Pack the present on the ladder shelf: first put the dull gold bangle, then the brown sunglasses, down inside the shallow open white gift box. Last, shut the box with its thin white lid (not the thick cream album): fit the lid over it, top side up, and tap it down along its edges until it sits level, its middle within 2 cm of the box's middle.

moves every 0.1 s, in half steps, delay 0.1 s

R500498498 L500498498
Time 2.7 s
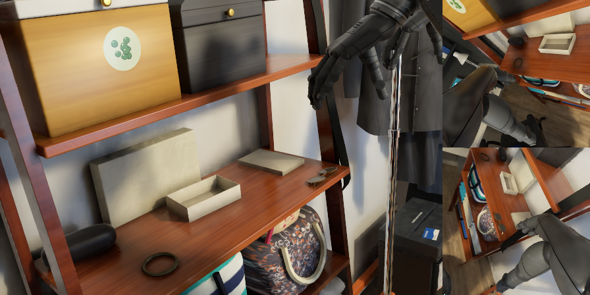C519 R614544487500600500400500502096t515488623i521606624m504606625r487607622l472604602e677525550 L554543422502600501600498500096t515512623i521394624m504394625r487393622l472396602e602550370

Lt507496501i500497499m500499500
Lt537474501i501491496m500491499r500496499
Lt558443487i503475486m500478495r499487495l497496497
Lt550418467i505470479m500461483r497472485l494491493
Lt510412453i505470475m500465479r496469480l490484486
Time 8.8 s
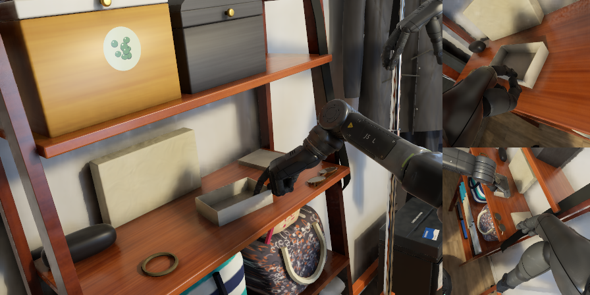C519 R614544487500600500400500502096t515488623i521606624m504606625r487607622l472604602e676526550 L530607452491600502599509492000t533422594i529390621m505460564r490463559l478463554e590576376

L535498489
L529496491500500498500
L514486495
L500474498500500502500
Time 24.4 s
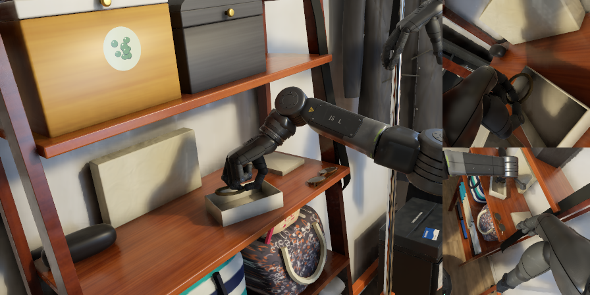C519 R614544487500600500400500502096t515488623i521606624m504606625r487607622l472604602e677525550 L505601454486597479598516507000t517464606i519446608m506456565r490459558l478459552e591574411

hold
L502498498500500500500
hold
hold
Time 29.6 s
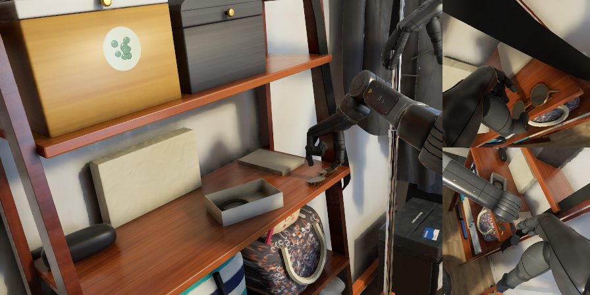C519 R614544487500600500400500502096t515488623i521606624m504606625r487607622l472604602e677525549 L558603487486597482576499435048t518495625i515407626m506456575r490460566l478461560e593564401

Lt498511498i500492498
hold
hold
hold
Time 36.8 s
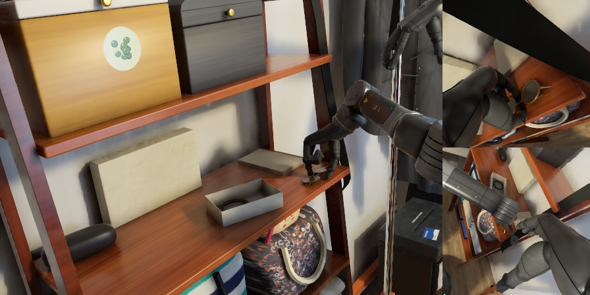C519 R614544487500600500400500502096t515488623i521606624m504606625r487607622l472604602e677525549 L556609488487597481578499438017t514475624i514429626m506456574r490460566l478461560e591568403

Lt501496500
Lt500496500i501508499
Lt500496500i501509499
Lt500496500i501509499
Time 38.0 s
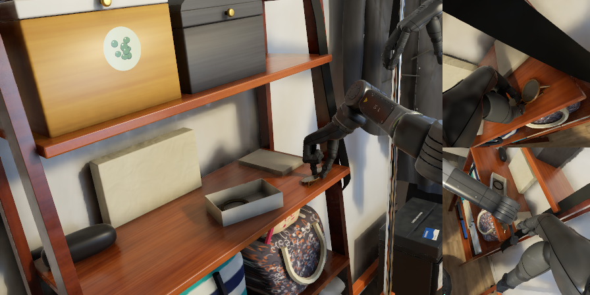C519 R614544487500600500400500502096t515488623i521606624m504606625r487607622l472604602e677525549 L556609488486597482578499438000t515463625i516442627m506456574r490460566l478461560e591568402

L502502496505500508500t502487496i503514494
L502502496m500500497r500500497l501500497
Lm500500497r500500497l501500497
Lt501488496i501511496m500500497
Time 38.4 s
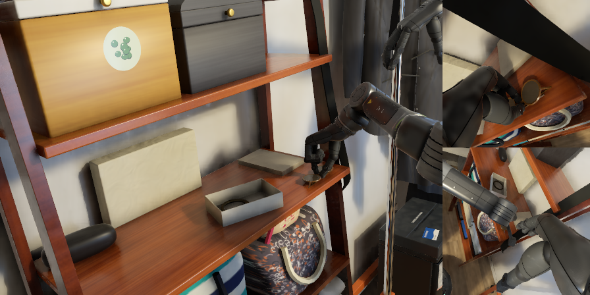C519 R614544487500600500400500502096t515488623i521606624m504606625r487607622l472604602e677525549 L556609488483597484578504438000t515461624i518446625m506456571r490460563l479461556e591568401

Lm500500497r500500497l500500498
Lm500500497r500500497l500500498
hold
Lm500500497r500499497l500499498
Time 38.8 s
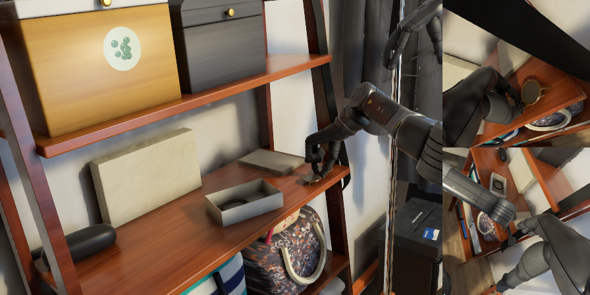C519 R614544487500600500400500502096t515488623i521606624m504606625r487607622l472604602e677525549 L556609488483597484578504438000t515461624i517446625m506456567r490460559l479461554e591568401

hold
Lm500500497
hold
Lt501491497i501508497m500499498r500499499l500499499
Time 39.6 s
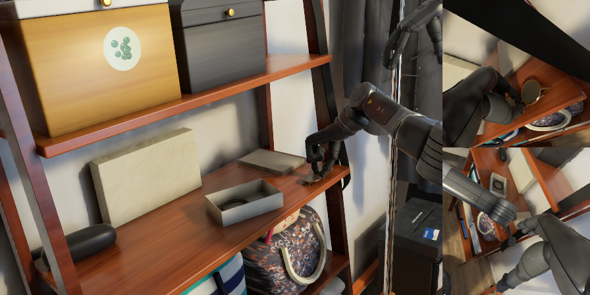C519 R614544487500600500400500502096t515488623i521606624m504606625r487607622l472604602e677525549 L556609488483597484578504438000t515461624i516445625m506455563r490458556l478459551e591568401

L507506491t501499500i500504499m500501504r500501503l501501502
L507504491t501500500i500504499m500501503r500501503l501501503
L505504491m500500503r500501503
L505504493l500500502
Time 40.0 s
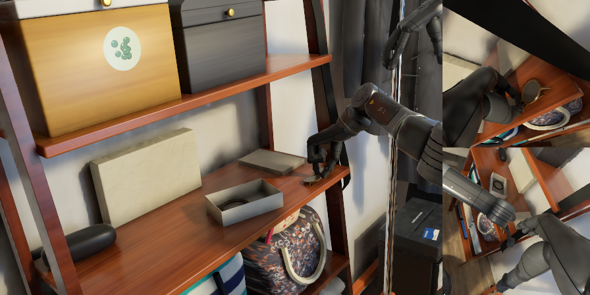C519 R614544487500600500400500502096t515488623i521606624m504606625r487607622l472604602e677525549 L557609487482597484578504438000t514460624i516443626m506456567r490459560l479460554e591568400

Lt501501500m500500502r500500502
hold
Lm500500502r500500501l501501501
Lt501500500
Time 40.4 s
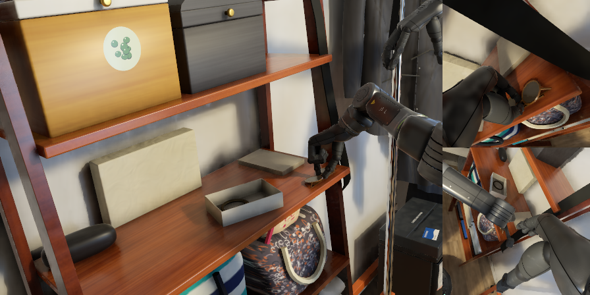C519 R614544487500600500400500502096t515488623i521606624m504606625r487607622l472604602e677525549 L557609487483597484578504438000t514461623i516444626m506456569r490459562l478460556e591567400

Lt501499500
L498506498500500498500t502497499i501506498m500500499r500500499
L494506501t502496499m500500498r500500498l500499499
L488506505502500496500i501506498m500500497l500499498
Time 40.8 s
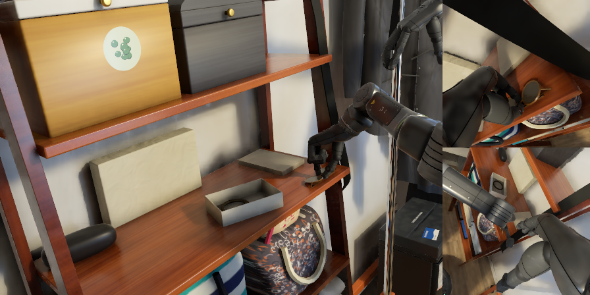C519 R614544487500600500400500502096t515488623i521606624m504606625r487607622l472604602e677525549 L557609487483597484578504438000t514462623i516445626m506456570r490459562l479461556e591568400

L485504507501500494500m500500497r500499498
L481502512499500490500r500499498
L481500512499500490500
L487498509
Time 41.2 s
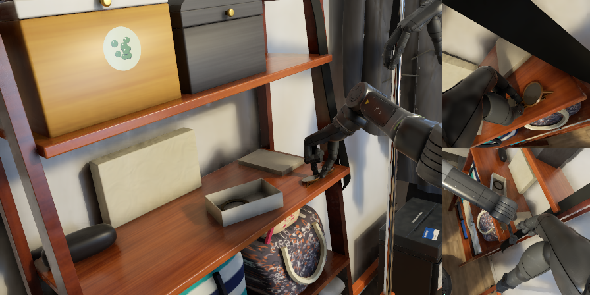C519 R614544487500600500400500502096t515488623i521606624m504606625r487607622l472604602e677525550 L555609488487598484578501438000t514462624i516446625m506456567r490458560l479460554e591569402

hold
Lt502496499i500502499l500500499
L502500498500502500500
Lm500500501r500500501l501500500
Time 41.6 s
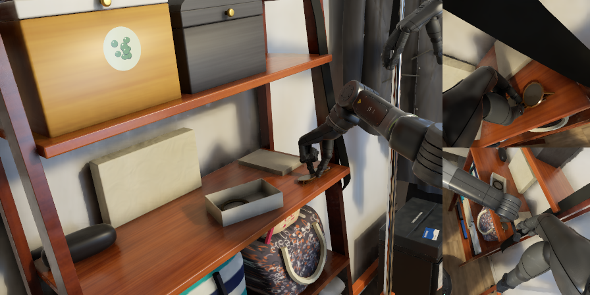C519 R614544487500600500400500502096t515488623i521606624m504606625r487607622l472604602e677525549 L553609490489598484578498438000t514462624i516446625m506456567r490458559l479460554e591569404

Ll500500501
Li500501500
Lt501506502i499490503m500500501
Lt501520503i498476503m500500502r500501501
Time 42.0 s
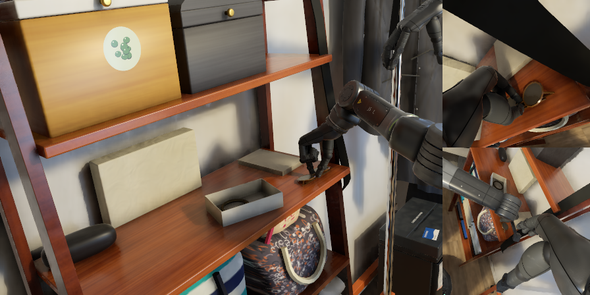C519 R614544487500600500400500502096t515488623i521606624m504606625r487607622l472604602e677525549 L553609490489598484578498437000t514462624i516445625m506456568r490458560l478460555e591569404

L500500498t499533503i497460501r500500502l501500502
Lt498543499i498463499m500500502r500499503l501501504
Lt500532498i500479498m500500502r500499503
Lt503523496i502486497m500501505r500500502l500501503
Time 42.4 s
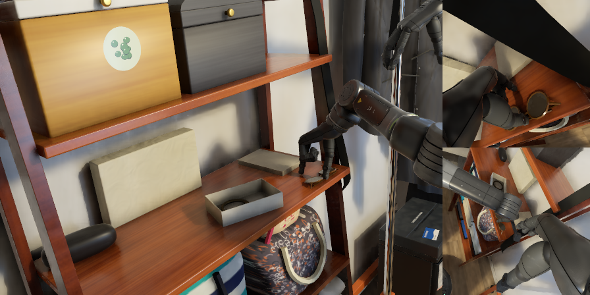C519 R614544487500600500400500502096t515488623i521606624m504606625r487607622l472604602e677525549 L553609490489598484578498437042t512490627i513409627m507456570r490458562l479460557e591569404

Lt504514496
Lt502506498i501493498r500501501
Lt500501500
Lr500501501
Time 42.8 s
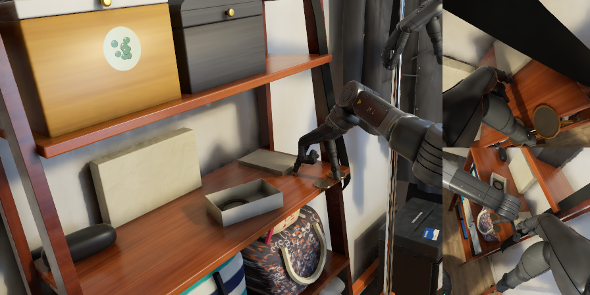C519 R614544487500600500400500502096t515488623i521606624m504606625r487607622l472604602e677525549 L553609490489598484578498437074t515514622i515394624m507457575r490459565l479461559e591569404

Lr500501501
L505496491502500502500
L511492487505500506500
L514488483509500509500e499488470
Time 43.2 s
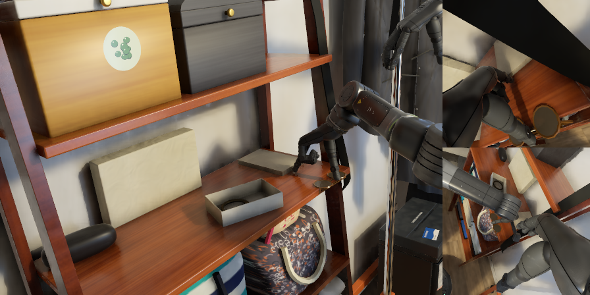C519 R614544487500600500400500502096t515488623i521606624m504606625r487607622l472604602e677525549 L554609489489598485578499437072t515513623i515394624m506457575r490460566l479461559e591569402

L518488482511500513500e501484466
L520488478514502519500e499490452
L522490478518504522500
L522494478523504526500
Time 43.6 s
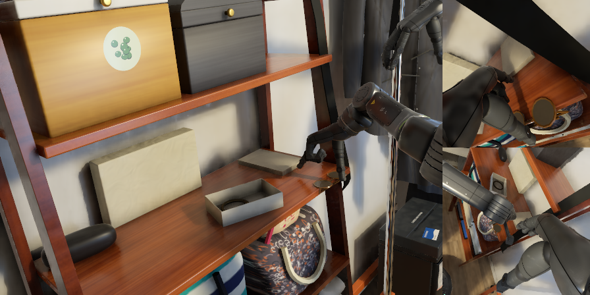C519 R614544487500600500400500502096t515488623i521606624m504606625r487607622l472604602e677525549 L557607486478597493576513437072t515512623i515394624m506457575r490460566l479461559e591567393

L520498480525502528500
L518504482525502528500
L517508484525504528500
L515512485525504528500
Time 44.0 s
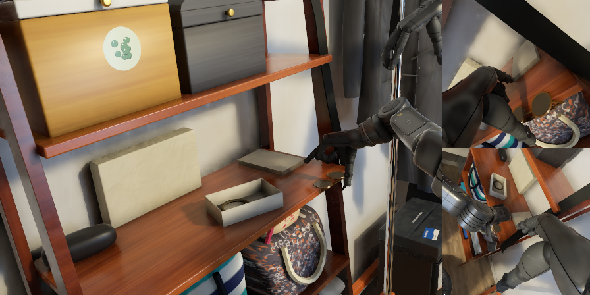C519 R614544487500600500400500502096t515488623i521606624m504606625r487607622l472604602e677525550 L560607483461592508571535439072t515512623i515394624m506457575r490460566l479461559e590570385

L513514485527504528500
L509516487527502528500e494552474
L505518489527502528500e494556476
L503516494525504528500e497560484
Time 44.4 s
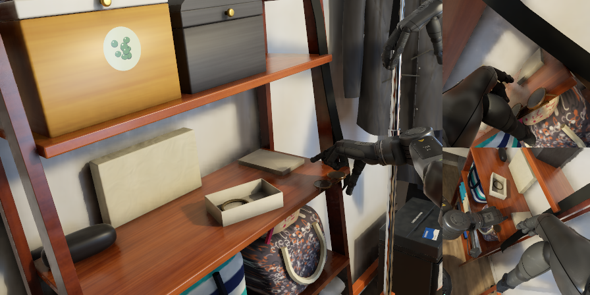C519 R614544487500600500400500502096t515488623i521606624m504606625r487607622l472604602e677525550 L562609481445580525561559446072t515512623i515394624m507457575r490460566l479461559e589579378

L502516496525504528500e497564484
L500514498522502524500e499556492
L498512500518502518500
L498502500511502511500
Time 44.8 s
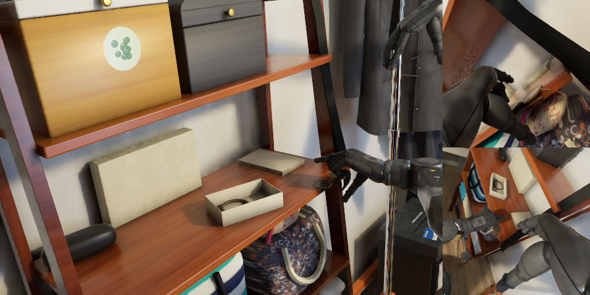C519 R614544487500600500400500502096t515488623i521606624m504606625r487607622l472604602e677525550 L562612481431561539546578458072t515512623i515394624m506457575r490460566l479461559e588593376

hold
hold
hold
hold
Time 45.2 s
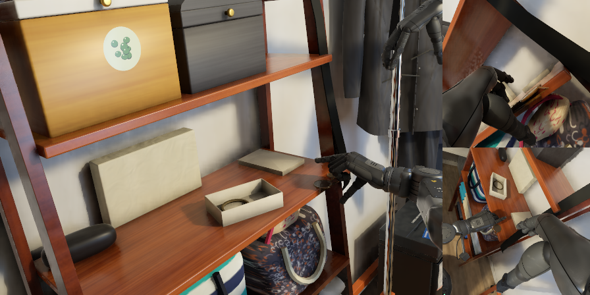C519 R614544487500600500400500502096t515488623i521606624m504606625r487607622l472604602e677525550 L562613482430558541543581460072t515512623i515394624m507457575r490460566l479461559e588594375

L498498498
L496500498
hold
hold
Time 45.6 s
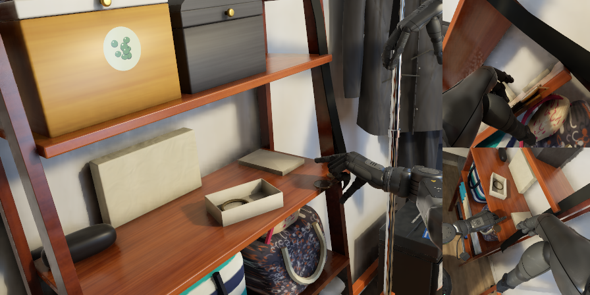C519 R614544487500600500400500502096t515488623i521606624m504606625r487607622l472604602e677525550 L561613482430558541543581460072t515512623i515394624m506457575r490460566l479461559e588595375

hold
hold
hold
hold
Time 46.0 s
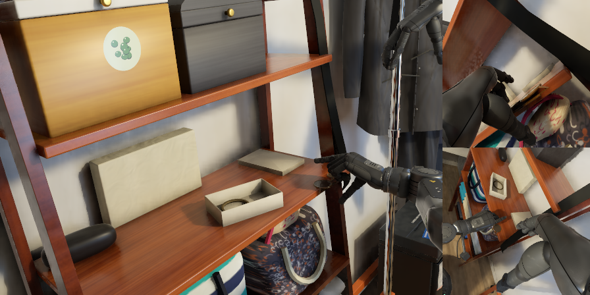C519 R614544487500600500400500502096t515488623i521606624m504606625r487607622l472604602e677525550 L561613482430558541543581460072t515512623i515394624m506457575r490460566l479461559e588595375

hold
hold
hold
hold
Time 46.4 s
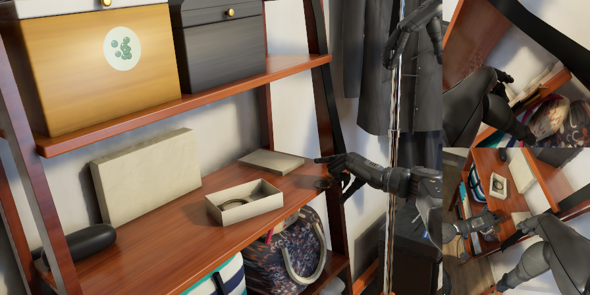C519 R614544487500600500400500502096t515488623i521606624m504606625r487607622l472604602e677525550 L561613482430558541543581460072t515512623i515394624m506457575r490460566l479461559e588595375

hold
hold
L502498496t501493502i500505502
L504500496t501488502i500510502
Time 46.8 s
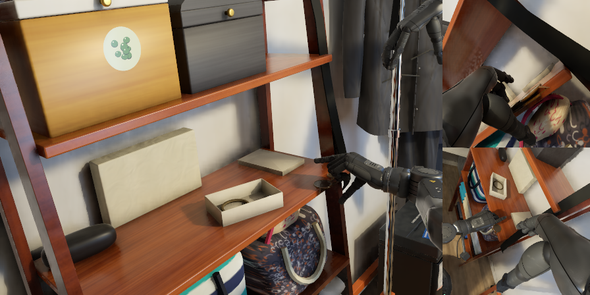C519 R614544487500600500400500502096t515488623i521606624m504606625r487607622l472604602e677525550 L561613482430558541543581460072t515512623i515394624m506457575r490460566l479461559e588595375

Lt500486501i500511501
Li500512500
Lt500494500i500511500
Li500512500
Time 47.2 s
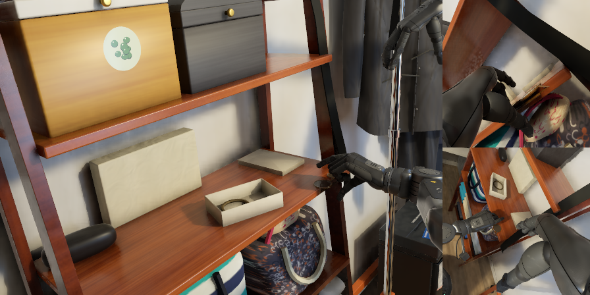C519 R614544487500600500400500502096t515488623i521606624m504606625r487607622l472604602e677525550 L562613481430558541543581460052t515499626i515407625m506457575r490460566l479461559e588595375

Lt500498498i500512500
Lt500492499i500511500
Lt500490500
Lt500489500i500505500
